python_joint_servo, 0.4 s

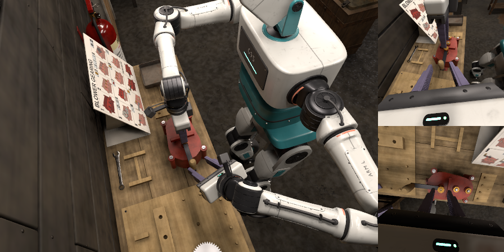R joints 95 1 -89 86 -85 92 -96, 409 66 986, 0 -1 -100, 0 -100 1, 40. L joints 86 91 -88 126 122 -51 -49, 386 218 1020, 26 -70 -67, -94 -33 -1, 55. Torso joints 382. Base. Camera 459 559 1824, -8 -52 -85, -96 27 -7
right.servo_j([1.660, 0.025, -1.552, 1.492, -1.481, 1.605, -1.670])
right.gripper.move(0.040)
left.servo_j([1.494, 1.597, -1.542, 2.199, 2.132, -0.885, -0.859])
left.gripper.move(0.055)
torso.move(0.382)
base.move(0.000, 0.000, 0.000)

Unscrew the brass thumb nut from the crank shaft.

right.servo_j([1.660, 0.028, -1.551, 1.497, -1.481, 1.603, -1.668])
left.servo_j([1.359, 1.530, -1.665, 2.141, 2.339, -0.610, -1.181])
